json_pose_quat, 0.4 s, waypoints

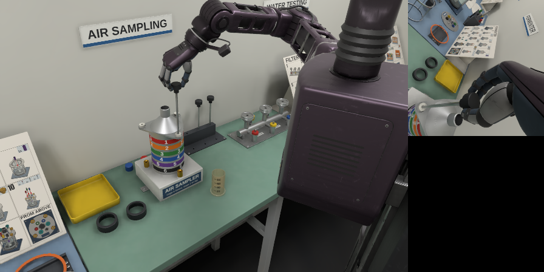R 468 -164 1156, 22 -16 -96, 58 81 0, 21, tips 13 20 105, 20 55 105, 5 54 105, -8 36 47, -18 35 43. Base. Camera 47 478 1487, 39 -75 -54, -88 -47 1
{"arm": {"position": [0.468, -0.164, 1.156], "rotation": [0.130, 0.301, 0.944, -0.042], "gripper": 0.021, "thumb": [0.013, 0.020, 0.105], "index": [0.020, 0.055, 0.105], "middle": [0.005, 0.054, 0.105], "ring": [-0.008, 0.036, 0.047], "little": [-0.018, 0.035, 0.043]}, "base": [0.000, 0.000, 0.000]}

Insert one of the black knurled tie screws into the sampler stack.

{"arm": {"position": [0.468, -0.165, 1.093], "gripper": 0.006, "thumb": [0.014, 0.034, 0.101], "index": [0.019, 0.049, 0.104], "middle": [0.005, 0.046, 0.102], "little": [-0.018, 0.034, 0.044]}}
